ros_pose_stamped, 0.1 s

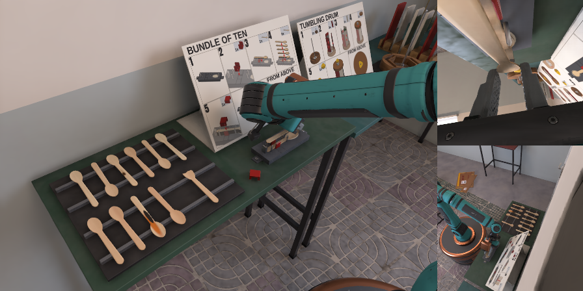R 584 -48 54, 15 -76 -63, 98 19 0, 26. Camera 42 538 618, 64 -39 -65, -49 -87 4
pose: {position: {x: 0.5843, y: -0.0479, z: 0.0545}, orientation: {x: 0.573, y: 0.697, z: -0.274, w: 0.333}}
gripper: {position: 0.0265}

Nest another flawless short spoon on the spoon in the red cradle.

pose: {position: {x: 0.5841, y: -0.0474, z: 0.0509}, orientation: {x: 0.573, y: 0.697, z: -0.274, w: 0.333}}
gripper: {position: 0.0245}
